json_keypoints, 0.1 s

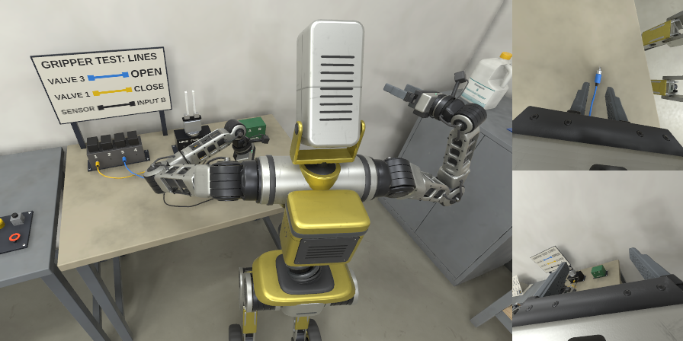R 299 -298 451, 88 47 -7, 45 -86 -23, 110. L 344 109 61, -7 -38 -92, -98 20 0, 30. Base. Camera -490 242 860, 72 -12 -68, -10 -99 7
{"right": {"points": [193.1, -355.0, 459.6, 269.6, -242.1, 466.5, 327.5, -354.4, 435.9]}, "left": {"points": [352.3, 154.4, 171.8, 318.8, 114.0, 61.0, 368.2, 104.2, 61.1]}, "base": [0.0, 0.0, 0.000]}

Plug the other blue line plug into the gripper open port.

{"left": {"points": [351.5, 151.6, 166.3, 318.0, 111.1, 55.5, 367.5, 101.3, 55.6]}, "base": [0.2, 0.1, -0.001]}
